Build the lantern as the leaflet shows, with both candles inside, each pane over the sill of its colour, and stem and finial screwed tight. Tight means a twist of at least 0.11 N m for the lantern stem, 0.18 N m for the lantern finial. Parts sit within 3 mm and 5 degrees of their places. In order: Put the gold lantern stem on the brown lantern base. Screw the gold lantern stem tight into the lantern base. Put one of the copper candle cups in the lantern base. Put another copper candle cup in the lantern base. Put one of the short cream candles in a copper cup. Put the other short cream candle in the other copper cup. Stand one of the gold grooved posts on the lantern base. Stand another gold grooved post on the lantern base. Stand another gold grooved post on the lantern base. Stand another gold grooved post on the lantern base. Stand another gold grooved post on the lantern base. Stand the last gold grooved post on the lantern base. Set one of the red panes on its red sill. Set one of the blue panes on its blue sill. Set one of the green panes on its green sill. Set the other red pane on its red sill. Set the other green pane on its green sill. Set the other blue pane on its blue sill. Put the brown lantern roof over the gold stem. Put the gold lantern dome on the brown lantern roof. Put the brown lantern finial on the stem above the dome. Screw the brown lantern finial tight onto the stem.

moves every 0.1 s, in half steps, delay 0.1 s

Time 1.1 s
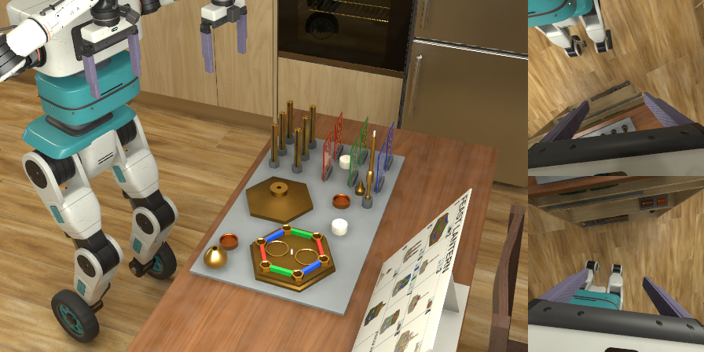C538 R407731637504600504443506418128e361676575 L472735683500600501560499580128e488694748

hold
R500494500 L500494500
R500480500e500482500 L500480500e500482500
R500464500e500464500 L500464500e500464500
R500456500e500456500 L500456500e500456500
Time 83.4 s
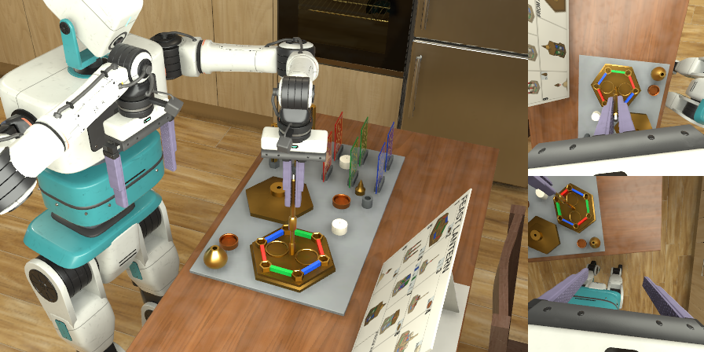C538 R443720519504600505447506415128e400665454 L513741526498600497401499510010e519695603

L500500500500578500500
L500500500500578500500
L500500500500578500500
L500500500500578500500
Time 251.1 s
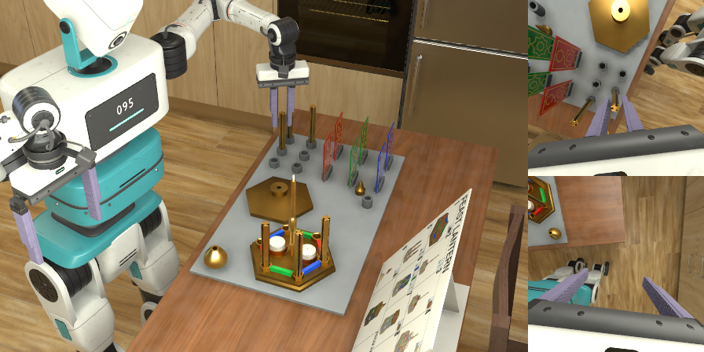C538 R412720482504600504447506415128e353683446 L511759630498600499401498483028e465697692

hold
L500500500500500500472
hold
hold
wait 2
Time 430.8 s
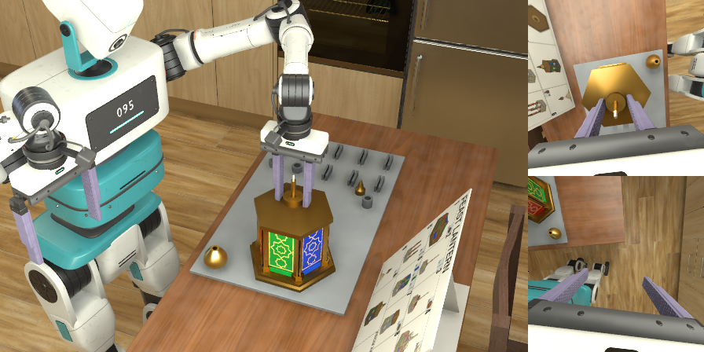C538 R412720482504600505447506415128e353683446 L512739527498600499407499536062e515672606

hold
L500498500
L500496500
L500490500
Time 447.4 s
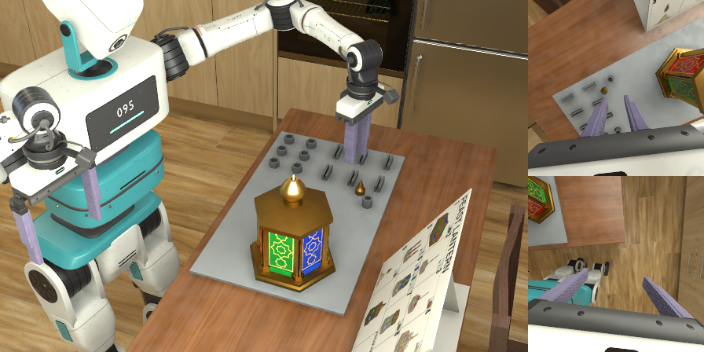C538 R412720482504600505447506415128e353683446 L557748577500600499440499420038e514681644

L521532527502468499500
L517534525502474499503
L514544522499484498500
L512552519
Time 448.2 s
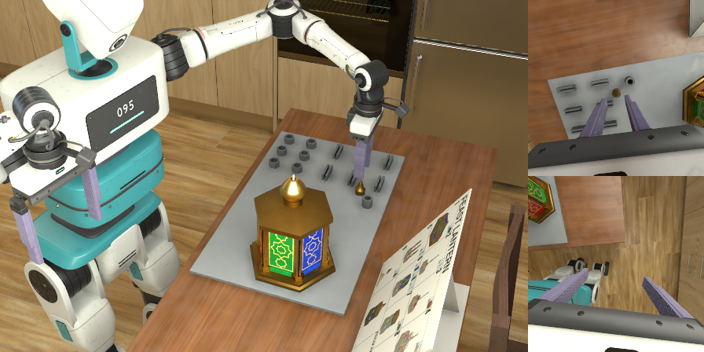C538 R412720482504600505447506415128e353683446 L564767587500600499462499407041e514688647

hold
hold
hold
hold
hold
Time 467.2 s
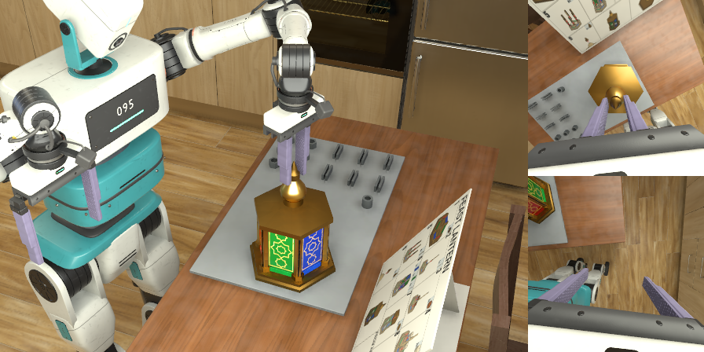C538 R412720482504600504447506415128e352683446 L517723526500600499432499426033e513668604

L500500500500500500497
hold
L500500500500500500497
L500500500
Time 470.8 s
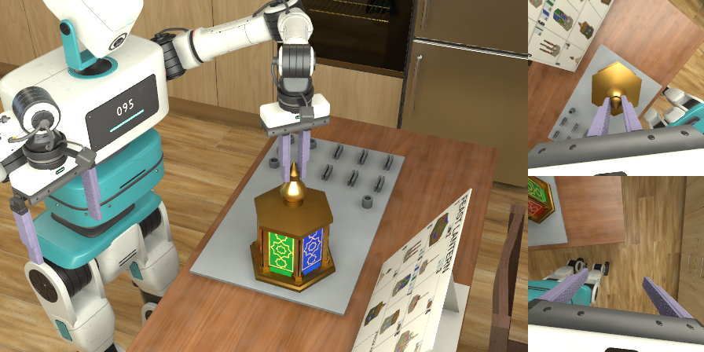C538 R412720482504600504447506415128e352683446 L515723526499600499406499466025e514670604

L500500500500530500500
L500500500500530500500
L500500500500530500500
L500500500500530500500
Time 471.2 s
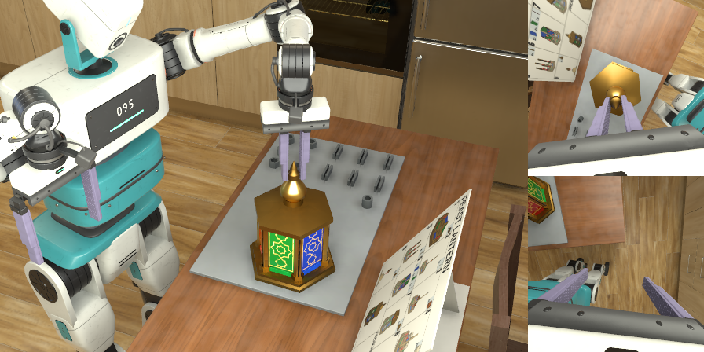C538 R412720482504600504447506415128e352683446 L514723526499600499401499488025e514671604

L500500500500530500500
L500500500500530500500
L500500500500530500500
L500500500500522500500
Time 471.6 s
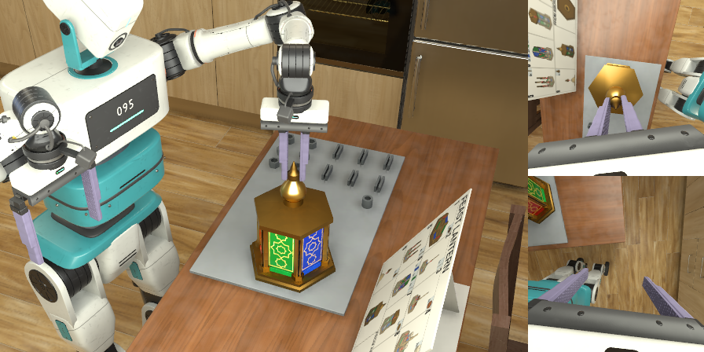C538 R412720482504600504447506415128e352683446 L513723526499600500401499512025e514672603

L500500500500510500500
hold
hold
L500500500500516500500
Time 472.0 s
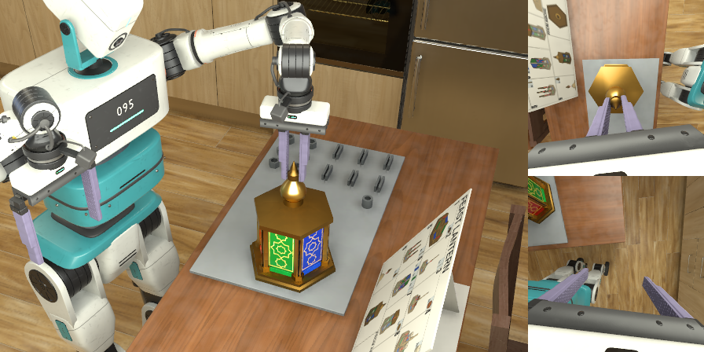C538 R412720482504600504447506415128e352683446 L512723527499600500402499522025e515672603

L500500500500544500500
L500500500500564500500
L500500500500570500500
L500500500501572502500
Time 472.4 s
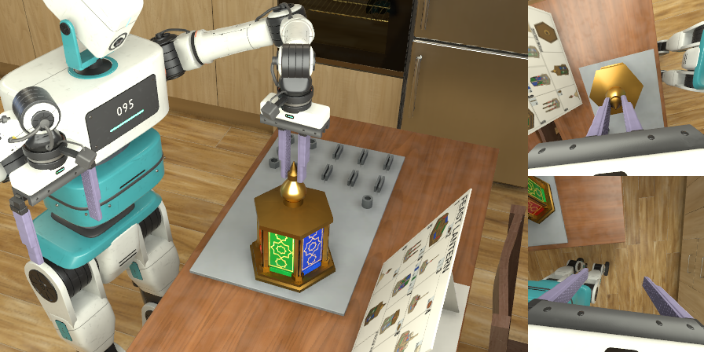C538 R412720482504600504447506415128e352683446 L511723528499600500413499549025e515674603

L500500500501572502500
L500500500500570500500
L500500500500570500500
L500500500500570500500
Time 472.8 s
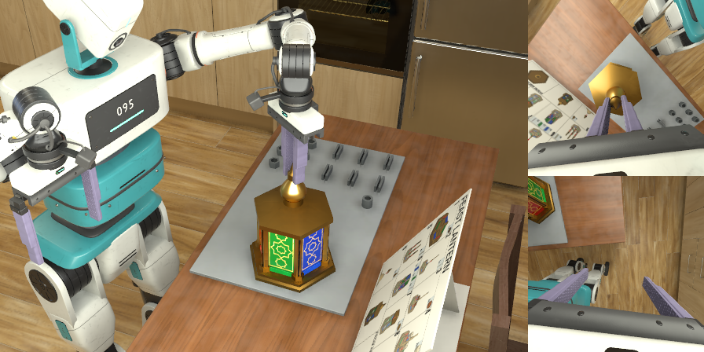C538 R412720482504600504447506415128e352683446 L511723530499600501451499587025e516676603

L500500500500570500500
L500500500500572500500
L500500500500572500500
L500500500500570500500
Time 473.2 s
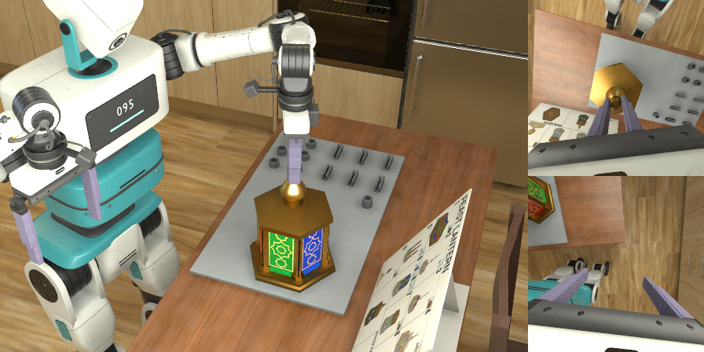C538 R412720482504600504447506415128e352683446 L511723533499600501503499600025e516678602

L500500500500570500500
L500500500500570500500
L500500500500572500500
L500500500500572500500
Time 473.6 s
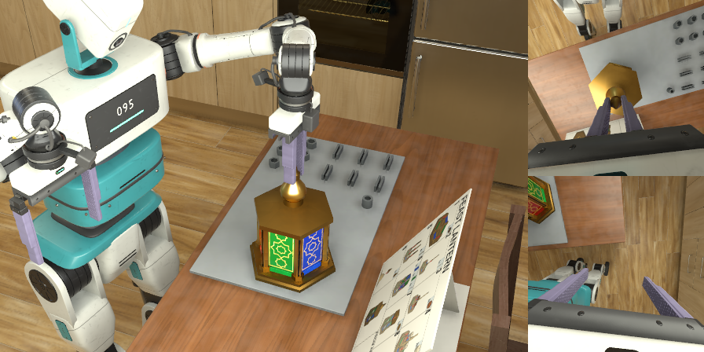C538 R412720482504600505447506415128e352683446 L513723534500600501554499584025e517679602

L500500500500570500500
L500500500500554500500
L500500500500526500500
hold
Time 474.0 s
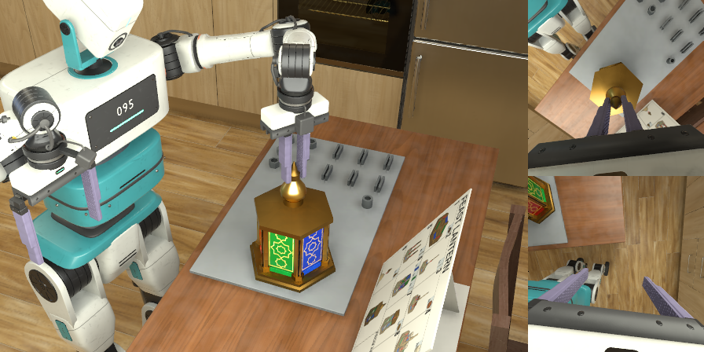C538 R412720482504600505447506415128e352683446 L515723535501600501586499551025e517681601

hold
L500500500500500500514
hold
hold
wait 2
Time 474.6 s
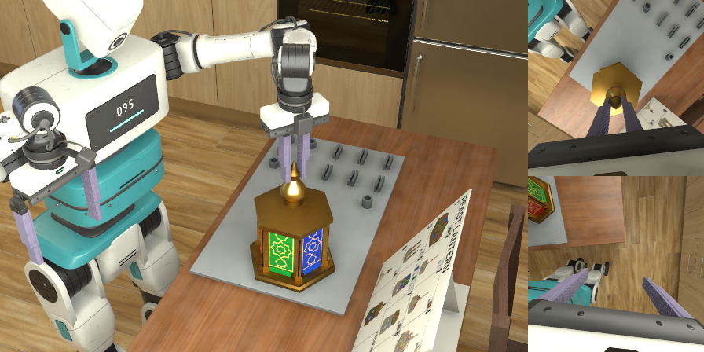C538 R412720482504600505447506415128e352683446 L516723535501600501589499546029e517681601

hold
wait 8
L500500500500486500500
L500500500500462500500
L500500500500444500500
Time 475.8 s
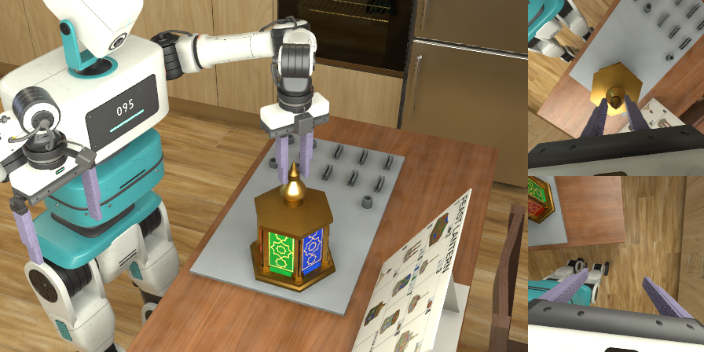C538 R412720482504600504447506415128e352683446 L516723535501600501588499547039e517681601

L500500500500440500500
L500500500500440500500
L500500500500440500500
L500500500500440500500
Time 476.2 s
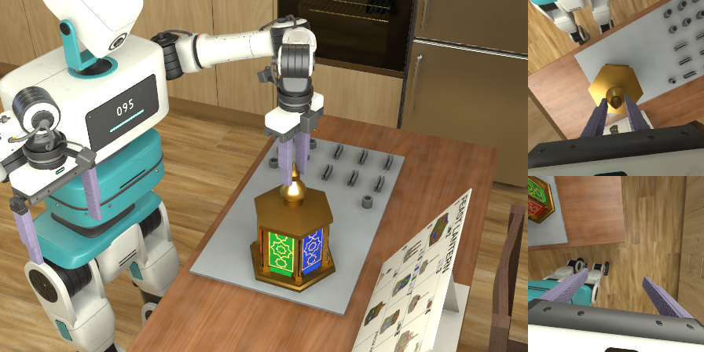C538 R412720482504600504447506415128e352683446 L513723534500600501558499582039e517680601

L498500501500440500500
L498500501500440500500
L501500502500438500500
L501500502500438500500
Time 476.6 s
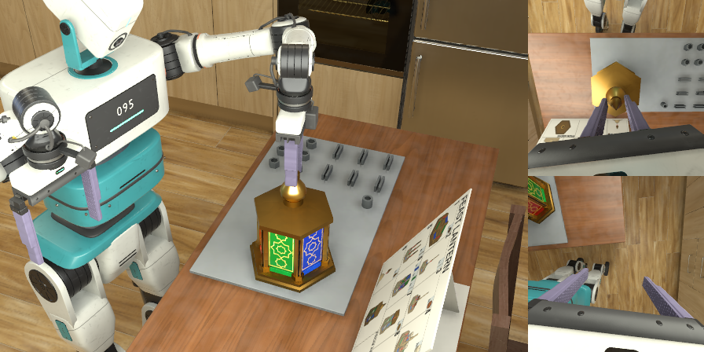C538 R412720482504600504447506415128e352683446 L512723533500600502515498599039e516679601

L500500500500440500500
L500500500500440500500
L502500499500440500500
L502500499500440500500
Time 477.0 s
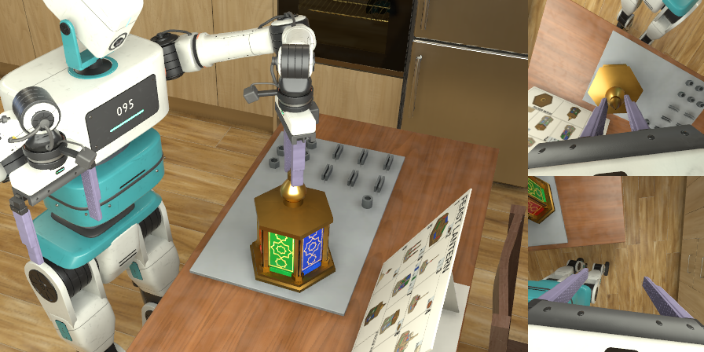C538 R412720482504600504447506415128e352683446 L511723532499600502474498597039e516678602

L499500498500440500500
L497500500500440500500
L498500501500440500500
L500500500500440500500
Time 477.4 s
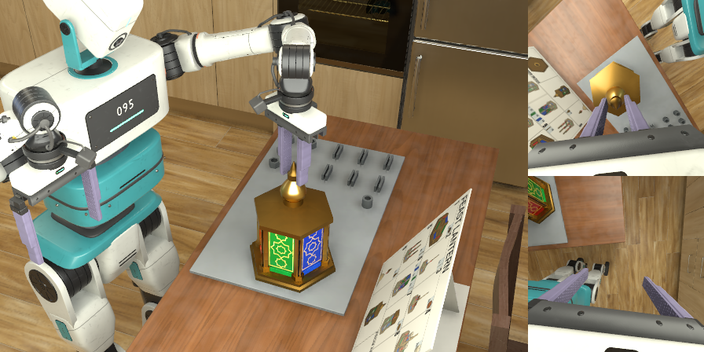C538 R412720482504600504447506415128e352683446 L511723529499600501429498571039e516677602

L500500500500440500500
L500500500500440500500
L500500500500440500500
L500500500500440500500
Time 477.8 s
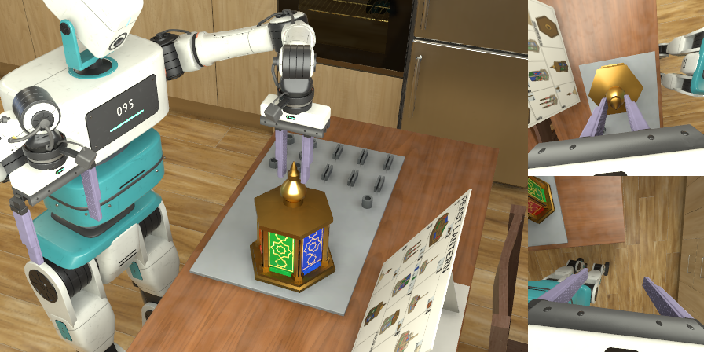C538 R412720482504600504447506415128e352683446 L512724527498600501407498537039e516677602

L500500500499440498500
L500500500499440498500
L500500500500440500500
L500500500500438500500
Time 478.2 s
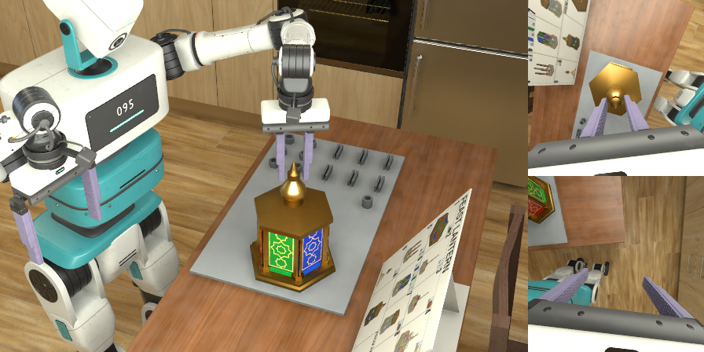C538 R412720482504600504447506415128e352683446 L514723526499600499401499486039e516676602

L500500500500452500500
L500500500500478500500
hold
hold
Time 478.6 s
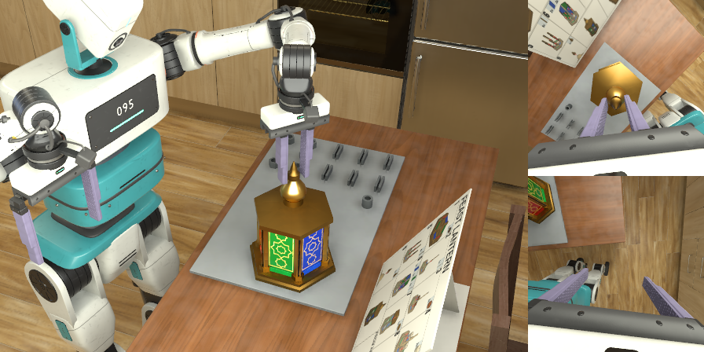C538 R412720482504600504447506415128e352683446 L515724525499600499411499454039e515675603

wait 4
L500500500500500500497
hold
hold
L500500500500500500497
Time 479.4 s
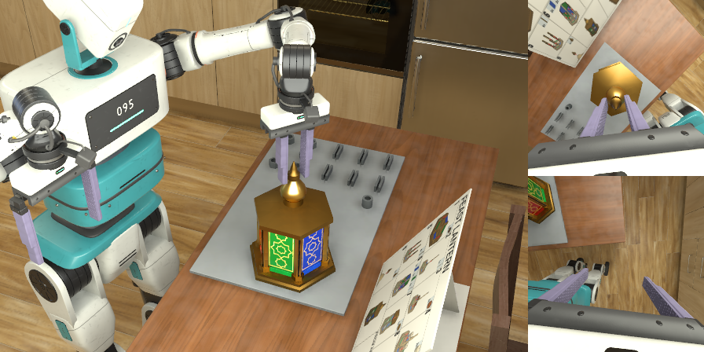C538 R412720482504600504447506415128e352683446 L515724525499600499411499454036e515675603

hold
L500500500500500500497
hold
L500500500500500500497
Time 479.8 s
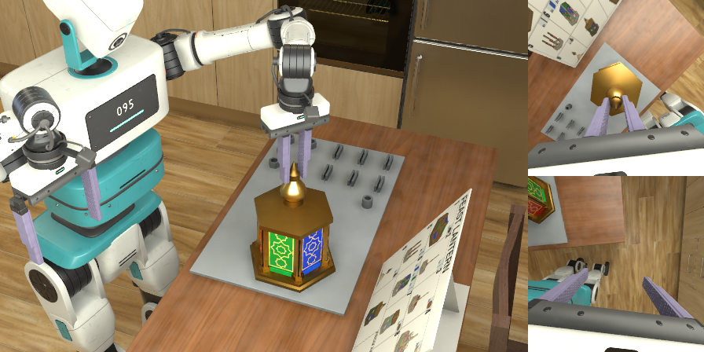C538 R412720482504600504447506415128e352683446 L515724525499600499411499454030e515675603

hold
L500500500500500500497
hold
L500500500500500500497
hold
L500500500500500500497
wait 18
L500500500500518500500
